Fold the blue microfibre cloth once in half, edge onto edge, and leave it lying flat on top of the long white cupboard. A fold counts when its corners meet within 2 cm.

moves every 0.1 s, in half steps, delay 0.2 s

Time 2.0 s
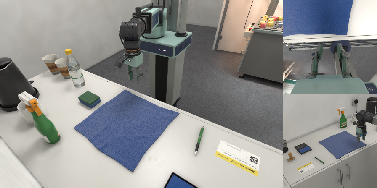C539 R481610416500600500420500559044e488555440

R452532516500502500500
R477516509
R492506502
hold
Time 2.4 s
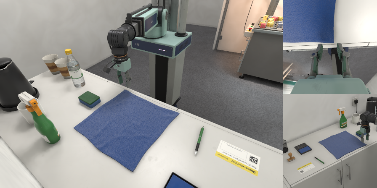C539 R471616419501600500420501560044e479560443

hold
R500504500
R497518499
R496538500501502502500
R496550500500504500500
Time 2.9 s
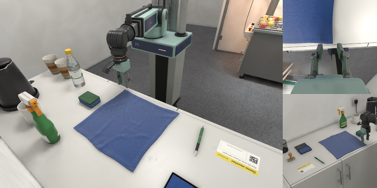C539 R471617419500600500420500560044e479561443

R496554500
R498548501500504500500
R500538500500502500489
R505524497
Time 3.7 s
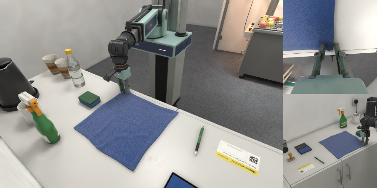C539 R471627419501600499421501562022e479569442

R510510490502500503493
R510510490501500502494
R509508492
hold
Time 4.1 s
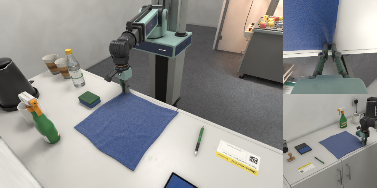C539 R473627418500600499421501562006e481569441

hold
hold
hold
R506484483503500501500
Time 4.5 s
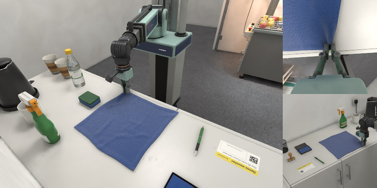C539 R473627417500600499421500562006e481569441

R509456467505500504500
R515422450507498508500
R520398440509498511500
R530388432510498513500
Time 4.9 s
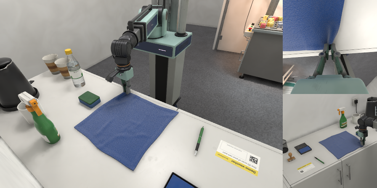C539 R475619412498600502421497561006e483565436

R539390424510500513500
R553398421511500515500
R566408418511498515500
R582426418511498515500
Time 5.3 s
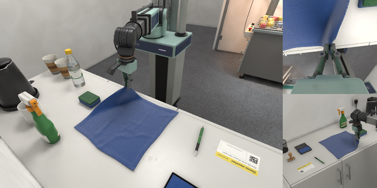C539 R480605402491599506421489561006e490551423

R595446417511498515500
R608474423510500513500
R617500435510500513500
R620528449510498513500
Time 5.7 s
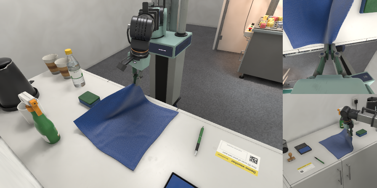C539 R496594387483598513422478559006e505543407

R620550463511498515500
R613568476510498513500
R603580486510500513500
R585582495509500511490
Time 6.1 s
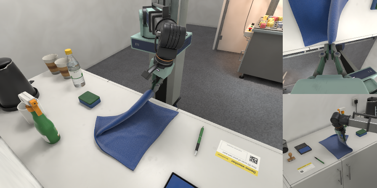C539 R514602381475595518424469557006e524549397

R565576497508500509500
R543554498506498506500
R524532498
hold
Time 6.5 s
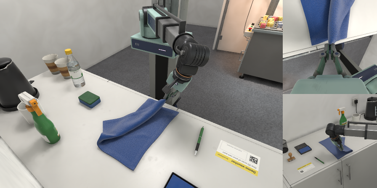C539 R524613381470593522426463556004e537560393

hold
hold
hold
hold
R508514498
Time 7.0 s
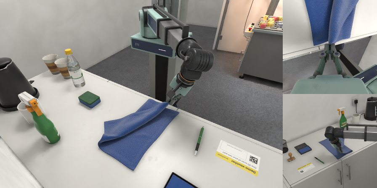C539 R525614381470593522425463555004e538562393

R516528495
R524540493
R526544492
R522542494
R516534495500502500526
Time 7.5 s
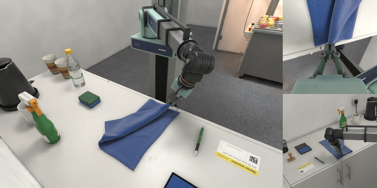C539 R528618380470593522425463555004e541566392

R510522497
hold
hold
hold
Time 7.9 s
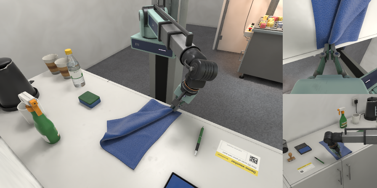C539 R530624379470593522426462555020e543570391

hold
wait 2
R492472491496508498500
R480446482493516495505
R448430475489526493500
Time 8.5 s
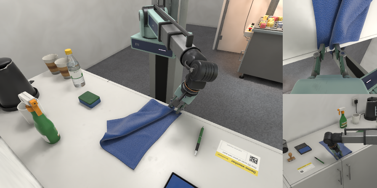C539 R530623379470593522426463556030e543570391

R418432474485532490508
R390446474485534490500
R375460475483536491503
R369474477483536491500
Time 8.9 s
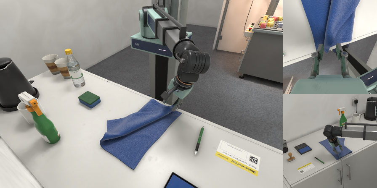C539 R520613375478596520434470569038e530559389

R365482479483536491503
R364490481483536491500
R364496481483536491500
R364504484485536490500
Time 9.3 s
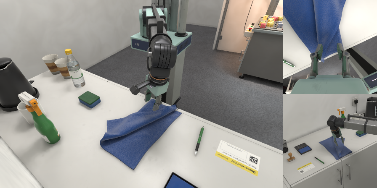C539 R496609371487598514450482585044e508555388

R364510484482536489500
R364520484483534491500
R369528486483534491500
R385538486486532492500
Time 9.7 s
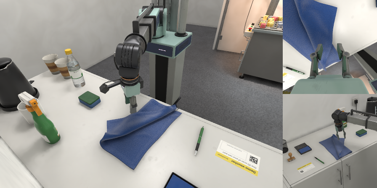C539 R478610369495600508465491593044e486555389

R405542488486530492500
R438534492
R465522495
hold
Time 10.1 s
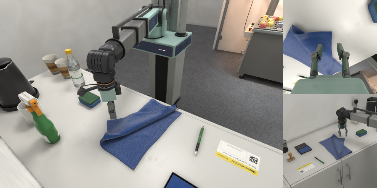C539 R461616367500600501480499598044e469560390

hold
R498500501
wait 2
R500516500500502500500
R502532499500504500500
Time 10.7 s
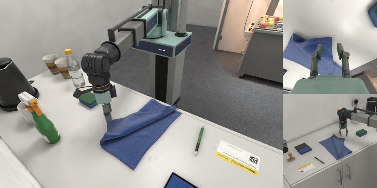C539 R459617367500600500481500598044e467561391

R502544499
R502546499500504500500
R500540500
R500532500500502500489
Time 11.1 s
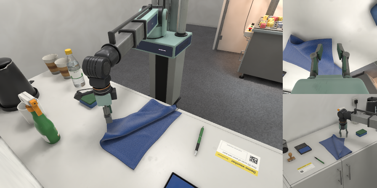C539 R460623367500600500483500599044e467566390

R501520495
R501510490500500500478
R503504485
R503504485500500500490
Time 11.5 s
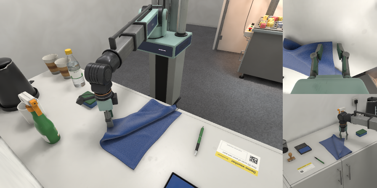C539 R460626366500600500484500599030e467569390

R502504483
R503504485500500500493
R503504485502500499494
R502504487
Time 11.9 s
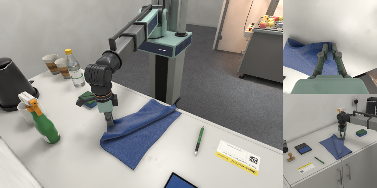C539 R460626364500600499484501599006e468569388

hold
R501506495500500500500
R501506497500500500490
hold
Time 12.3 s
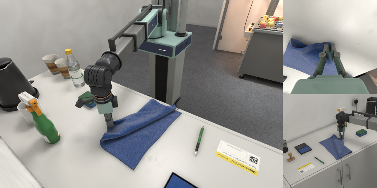C539 R460626362500600500484500599006e468569386

hold
hold
hold
hold
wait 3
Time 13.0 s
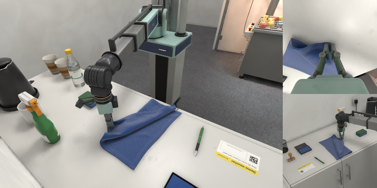C539 R460626362500600500484500599004e468569386

R509476495502494503500
R518446492504486507500
R529412483507474512500
R537392476509464516500
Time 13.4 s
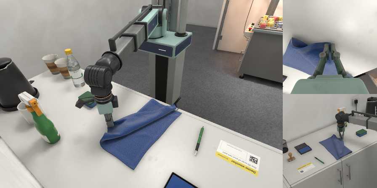C539 R462622361498600501480498598004e469567385

R547392461513458518500
R554400446514456520500
R561422425514456520500
R563446410514456520500
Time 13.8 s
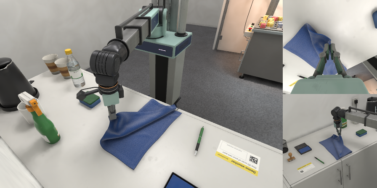C539 R468607356489599505462491592004e479553378

R561478398514456520500
R557508391512456521500
R551538392512456521500
R542558397511456519500
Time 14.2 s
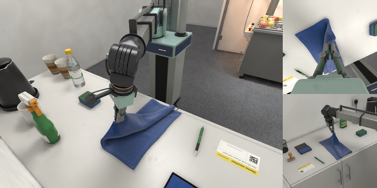C539 R478601342477597508443479580004e494548361

R532566412510460517500
R524566430509464516500
R515550454506476510500
R510530473
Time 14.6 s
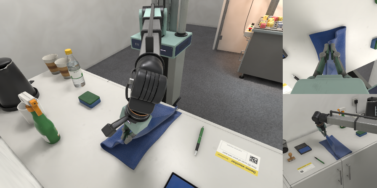C539 R483611327465593508430469564004e504558347

R505514488501494502500
hold
hold
hold
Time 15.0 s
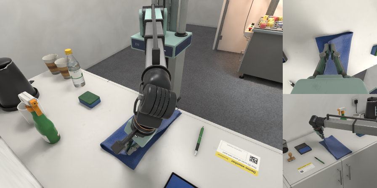C539 R485614323463592507427466559004e507562344

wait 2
R500514493
R503528485
R505540476
R506544474
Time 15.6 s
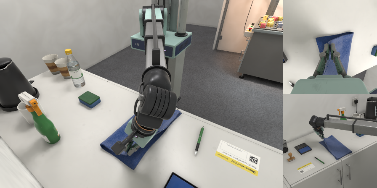C539 R485617322463592507427466559004e507563344

R506540478
R503534482500500500525
R503522489
hold
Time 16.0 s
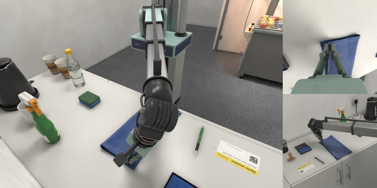C539 R486622319462592507427466559004e508569340

hold
hold
hold
hold
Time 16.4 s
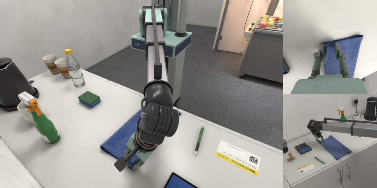C539 R486624318462592507427466559029e508571339

hold
R512472500500500500513
R524442502500500500530
R540412509501500497500
R550396519503500494540
R560396535504500491522
R566400550505502488520
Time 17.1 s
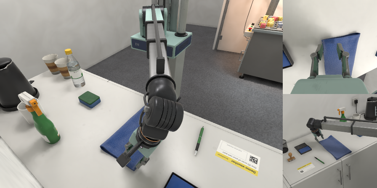C539 R490615319463593507427466559067e512561340

R570412566505502488500
R573422578505502488510
R576438588506502487500
R579450593506502487500
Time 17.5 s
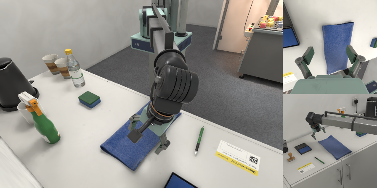C539 R501598328469595510425470559096e518547348

R583464595506502487500
R586474593505500488500
R581484587505500488500
R574490575506500490500
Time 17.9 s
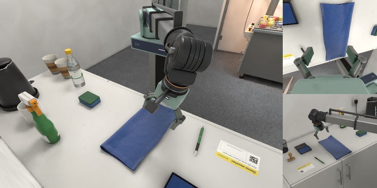C539 R513592341475596512424473559096e526540360

R551494552
R528498528502502496500
R510500510
hold
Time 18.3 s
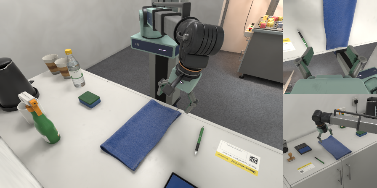C539 R524590353480597514422475558096e532539369

hold
hold
hold
hold
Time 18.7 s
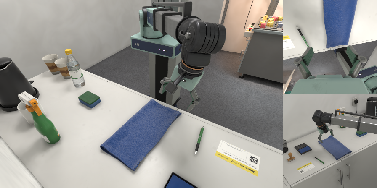C539 R524590353480597515423476559096e533539369

hold
hold
hold
hold
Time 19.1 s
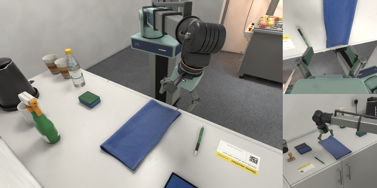C539 R524590353480597515423476559096e532539369

hold
hold
hold
hold
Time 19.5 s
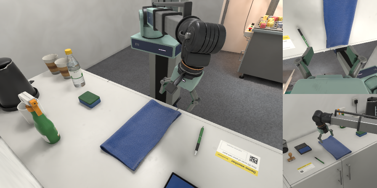C539 R524590353480597515423476559096e532539369

done
